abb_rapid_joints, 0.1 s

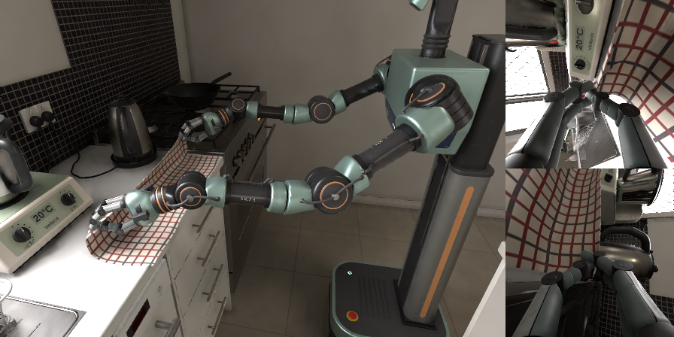R joints 57 -14 38 43 -37 -53, 836 45 985, 74 61 -29, 23 18 96, 0, tips 0 0 143, 12 -5 144, -12 5 147. L joints 50 25 48 8 -27 8, 828 548 985, 90 33 -29, -27 -10 -96, 0, tips 0 3 144, 12 -2 147, -12 0 146. Torso joints 643. Camera 345 1008 1432, 20 -85 -49, -97 -22 -2
T_ROB_R: MoveAbsJ [57.5,-13.7,38.4,42.7,-36.8,-52.7], vmax, fine, tool0;
T_ROB_R: g_MoveTo 0.0;
T_ROB_R: Set_thumb [0.0,0.1,143.3];
T_ROB_R: Set_index [11.5,-4.8,144.1];
T_ROB_R: Set_middle [-11.5,5.3,147.5];
T_ROB_L: MoveAbsJ [50.2,24.7,47.7,8.1,-26.9,7.9], vmax, fine, tool0;
T_ROB_L: g_MoveTo 0.0;
T_ROB_L: Set_thumb [0.0,3.2,144.4];
T_ROB_L: Set_index [11.5,-2.2,147.5];
T_ROB_L: Set_middle [-11.5,-0.2,146.0];
Set_torso [643.3];

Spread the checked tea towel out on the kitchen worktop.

T_ROB_R: MoveAbsJ [51.5,-12.1,49.9,46.2,-49.9,-56.2], vmax, fine, tool0;
T_ROB_R: Set_thumb [0.0,25.2,125.3];
T_ROB_R: Set_index [11.5,-23.7,131.8];
T_ROB_R: Set_middle [-11.5,-21.2,132.3];
T_ROB_L: MoveAbsJ [40.7,28.6,62.1,12.2,-33.6,10.1], vmax, fine, tool0;
T_ROB_L: Set_thumb [0.0,-25.8,123.9];
T_ROB_L: Set_index [11.5,24.1,130.9];
T_ROB_L: Set_middle [-11.5,22.6,131.2];
